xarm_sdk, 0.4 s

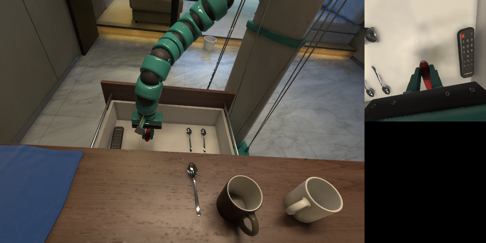R 581 -103 85, 0 0 -100, 72 -69 0, 22. Camera 877 277 704, -55 -40 -73, -69 72 12
arm.set_servo_cartesian([581.0, -102.8, 85.0, 179.8, 0.0, 46.4])
arm.set_gripper_position(169)

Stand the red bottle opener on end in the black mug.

arm.set_servo_cartesian([583.7, -64.5, 132.1, 180.6, -7.8, 47.8])
arm.set_gripper_position(0)
